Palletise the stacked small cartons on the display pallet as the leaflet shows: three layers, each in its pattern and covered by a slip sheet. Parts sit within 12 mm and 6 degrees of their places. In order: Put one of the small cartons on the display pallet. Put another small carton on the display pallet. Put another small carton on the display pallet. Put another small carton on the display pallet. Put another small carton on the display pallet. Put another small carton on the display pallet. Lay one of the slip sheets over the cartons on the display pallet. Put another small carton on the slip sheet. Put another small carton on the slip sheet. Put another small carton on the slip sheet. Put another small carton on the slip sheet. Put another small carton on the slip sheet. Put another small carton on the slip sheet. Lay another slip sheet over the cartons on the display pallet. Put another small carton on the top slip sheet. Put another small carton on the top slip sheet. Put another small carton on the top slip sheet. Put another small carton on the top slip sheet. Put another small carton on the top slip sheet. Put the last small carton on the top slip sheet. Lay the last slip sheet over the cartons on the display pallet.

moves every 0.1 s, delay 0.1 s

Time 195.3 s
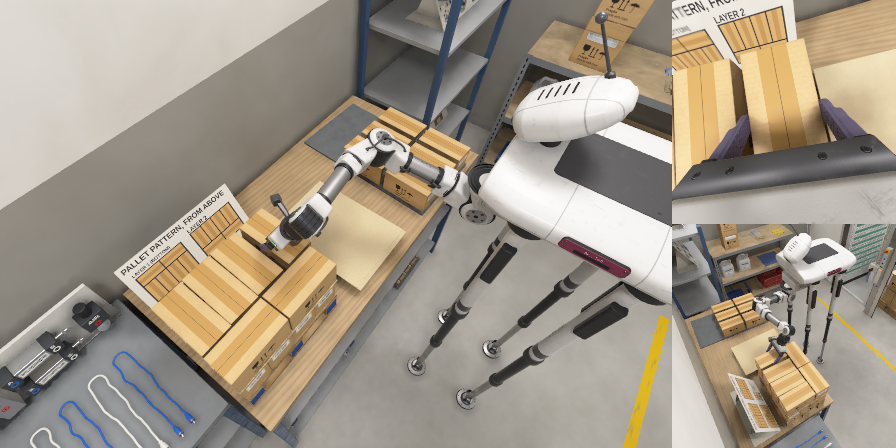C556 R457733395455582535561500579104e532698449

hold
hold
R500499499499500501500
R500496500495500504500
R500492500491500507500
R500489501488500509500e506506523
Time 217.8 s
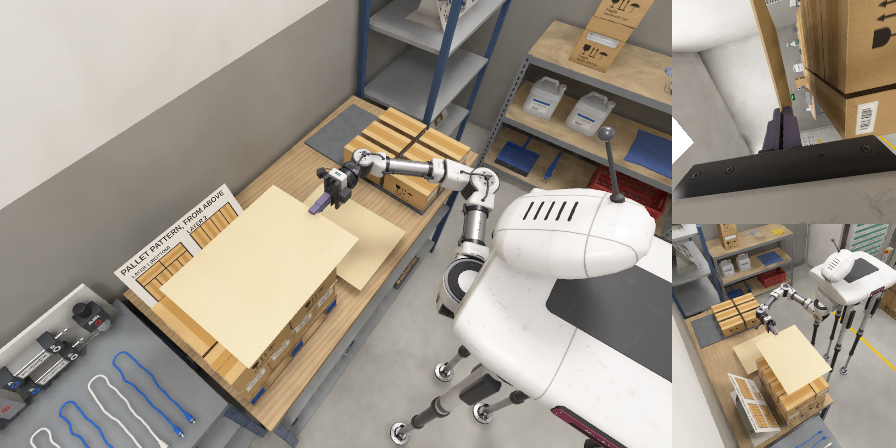C556 R483705394440501420500600500002e608718429

B511511500
B506506500
hold
hold
hold
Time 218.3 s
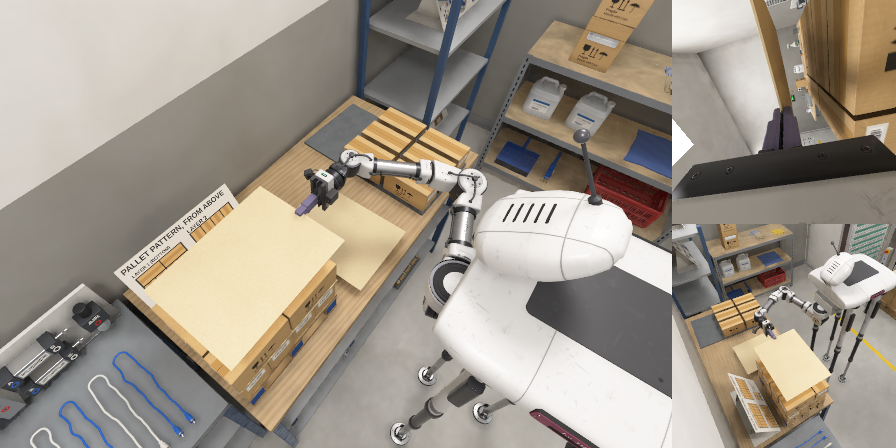C556 R476704393440501420500600500002e600718428

hold
R499502500
R499509500
R498519501
R496530501
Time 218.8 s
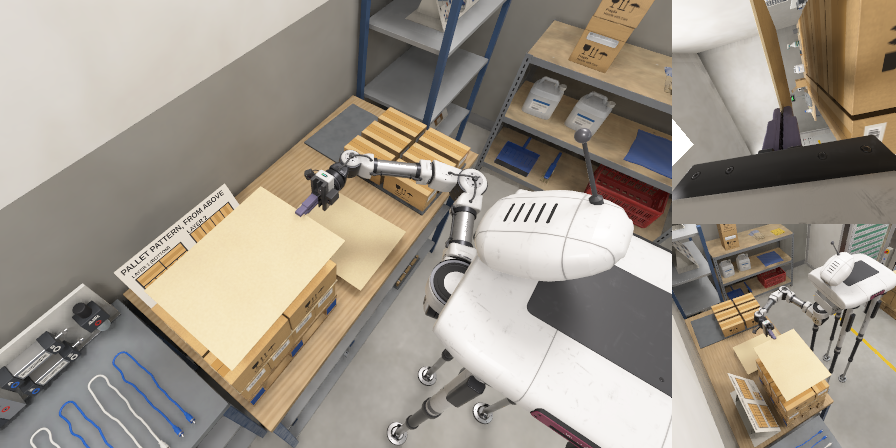C556 R476707393440500420500600500002e600720429

R495538500
R496539500
R498536500e499517501
R499528500
R500520500501500500518
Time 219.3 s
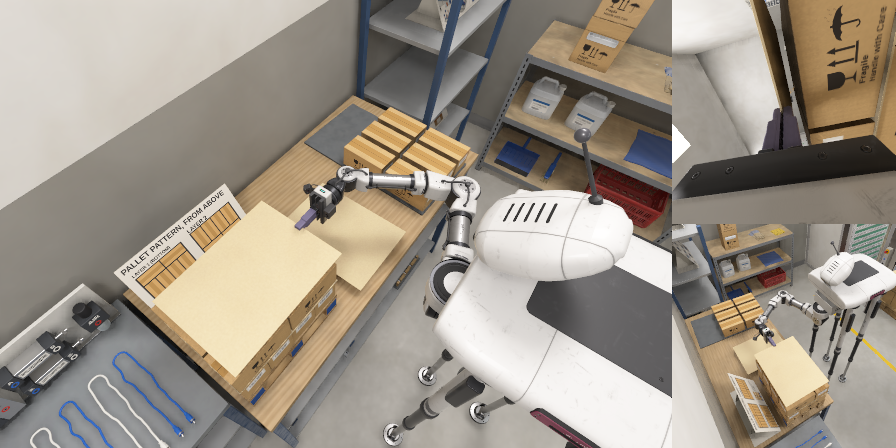C556 R474725394439500420500600500002e599730430

R500511500
hold
hold
R500500500500500499500
hold
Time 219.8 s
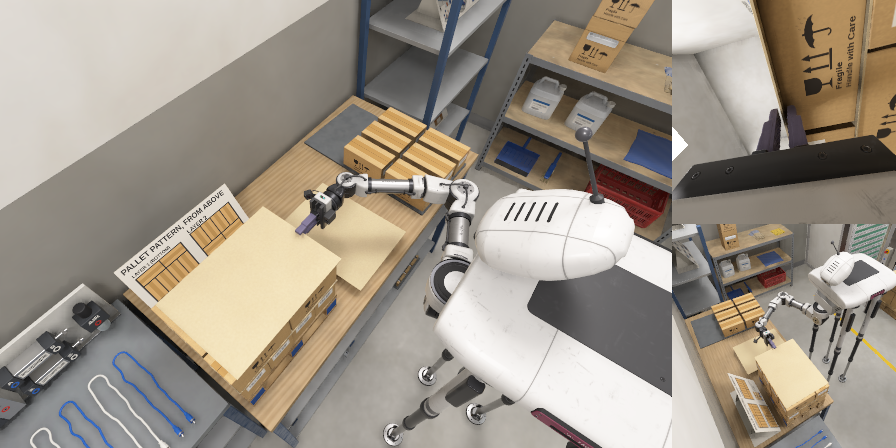C556 R474729394439500420500600501020e599731430

R501499501
R503500504
R505499507
R506498509
R507496509
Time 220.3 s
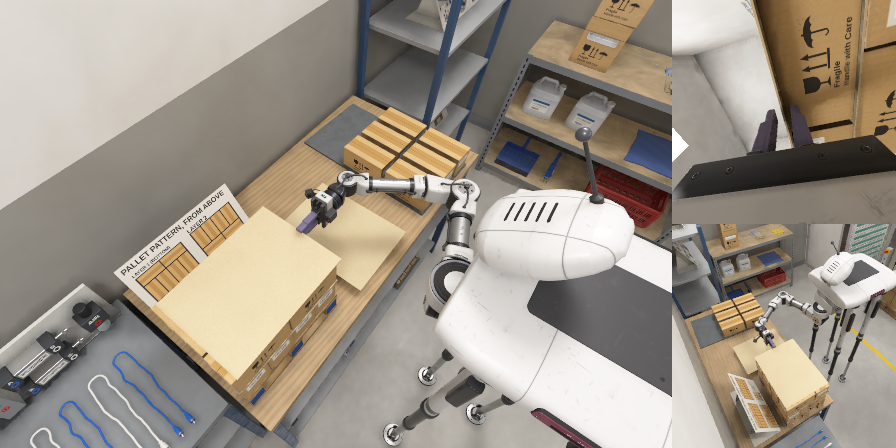C556 R475729396439501421501600500020e601731429

R505492507
R502489503
R498492497
R495497493
R494500492
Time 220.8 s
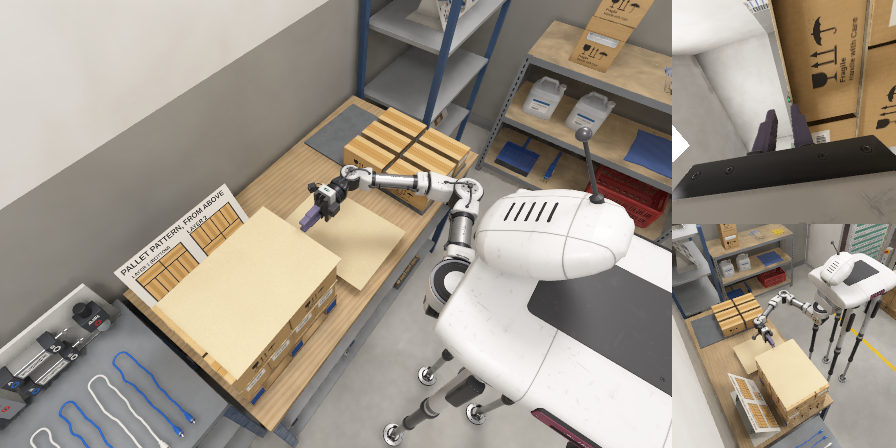C556 R477725397439501420501600501020e601729429

R494500492
R495500493
R497500496
hold
R500500500
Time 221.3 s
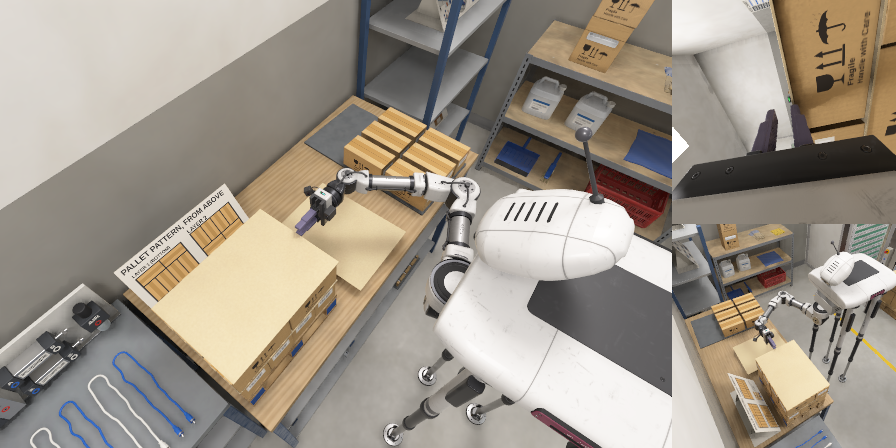C556 R474725394439501420501600500020e599729430

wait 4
R501500500
hold
hold
hold
R498500498
R497500497
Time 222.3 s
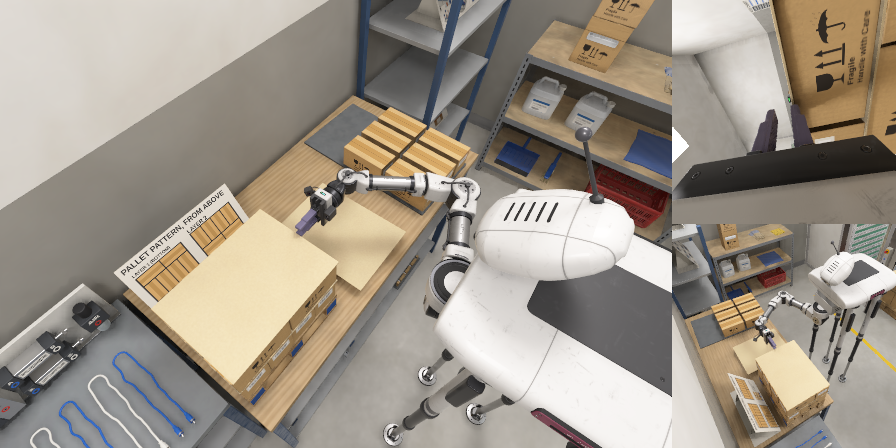C556 R474725394439501420501600500020e599729430

R501499500
R505497507
R509500515
R510505521501501500540e509498497
R514510530504502499540
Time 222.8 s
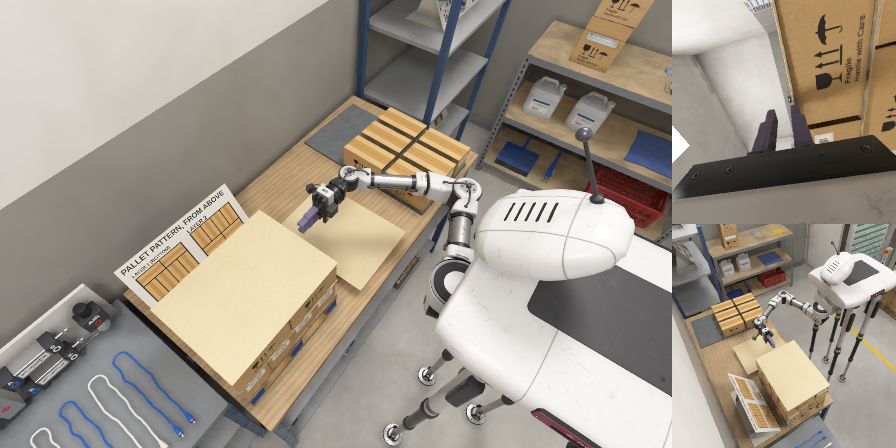C556 R477725397439501421501600501020e601729429

R517512538507502497540
R519515544512503495540
R520518546515505494540
R520518546517506494540e512475493
R520517545517506493540
